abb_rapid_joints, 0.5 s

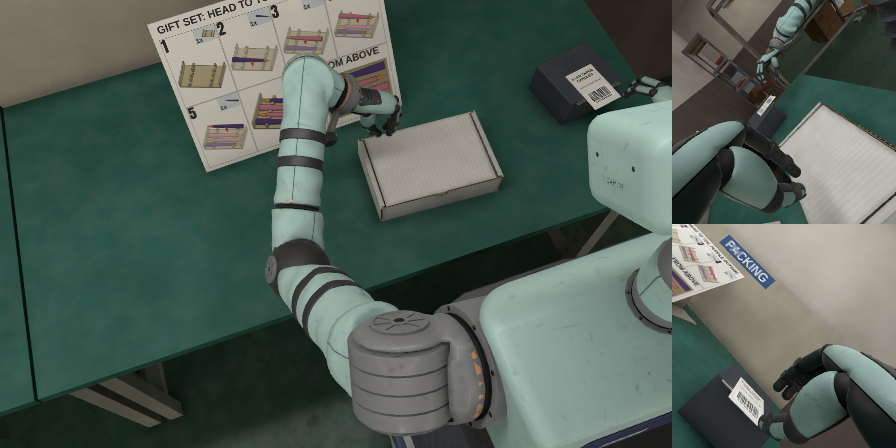R joints -19 42 2 114 61 -12 -16, 411 -361 120, 64 14 -76, 74 16 65, 26, tips 13 20 105, 18 59 106, 4 59 105. L joints 43 19 -16 78 107 -110 -26, 496 82 152, -1 -13 -99, 6 99 -13, 4, tips 13 -27 104, 18 -45 106, 4 -43 105. Torso joints 320. Base. Camera -75 312 1065, 42 -9 -90, -32 -95 -5
T_ROB_R: MoveAbsJ [-19.3,41.6,1.6,114.1,61.3,-11.9,-15.8], vmax, fine, tool0;
T_ROB_R: g_MoveTo 26.1;
T_ROB_R: Set_thumb [12.7,20.0,104.6];
T_ROB_R: Set_index [17.6,58.5,105.5];
T_ROB_R: Set_middle [3.6,58.8,105.1];
T_ROB_L: MoveAbsJ [43.4,19.5,-15.9,77.5,107.5,-110.2,-26.0], vmax, fine, tool0;
T_ROB_L: g_MoveTo 4.0;
T_ROB_L: Set_thumb [12.9,-27.4,104.3];
T_ROB_L: Set_index [18.2,-45.0,105.8];
T_ROB_L: Set_middle [3.8,-43.0,105.4];
Set_torso [319.9];
Set_base [0.0,0.0,0.0];

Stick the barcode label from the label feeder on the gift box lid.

T_ROB_R: MoveAbsJ [-18.1,42.5,-0.9,111.7,61.5,-8.1,-17.6], vmax, fine, tool0;
T_ROB_R: g_MoveTo 26.0;
T_ROB_R: Set_thumb [12.8,19.7,104.6];
T_ROB_R: Set_index [17.6,58.2,105.3];
T_ROB_R: Set_middle [3.6,58.9,105.0];
T_ROB_L: MoveAbsJ [42.7,19.9,-15.7,78.4,107.6,-110.2,-26.1], vmax, fine, tool0;
T_ROB_L: g_MoveTo 0.0;
T_ROB_L: Set_thumb [13.0,-36.0,104.4];
T_ROB_L: Set_index [18.1,-42.1,105.0];
T_ROB_L: Set_middle [3.8,-42.3,105.2];
Set_base [0.1,0.0,0.0];
